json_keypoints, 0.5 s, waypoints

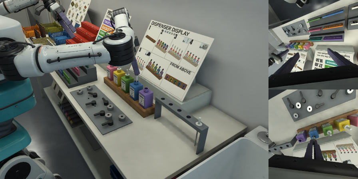R 529 -313 1001, 18 -18 -97, 70 72 0, 7. L 540 174 1090, 21 -60 -77, 41 77 -48, 128. Base. Camera -177 -895 1445, 66 55 -51, 64 -77 0
{"right": {"points": [506.9, -291.0, 1116.7, 519.7, -322.5, 1000.9, 538.3, -303.4, 1000.8]}, "left": {"points": [514.2, 245.2, 1183.1, 570.3, 230.8, 1054.6, 509.0, 116.5, 1125.8]}, "base": [0.0, 0.0, 0.000]}

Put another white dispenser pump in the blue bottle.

{"right": {"points": [505.8, -291.4, 1104.4, 521.8, -319.9, 988.5, 535.7, -305.5, 988.6]}, "base": [-0.1, 0.1, 0.000]}
